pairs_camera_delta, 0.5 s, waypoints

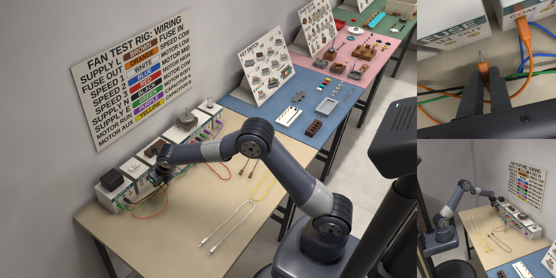R -201 173 1343, -29 51 81, 64 -53 56, 11. Base. Camera 1906, 0 -73 -68

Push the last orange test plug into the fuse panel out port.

position x=-10 y=+2 z=+12 rotation rx=+0.0 ry=-1.6 rz=-1.3 grip=-11 | base forward=+0 left=+0 turn_left=+0.0
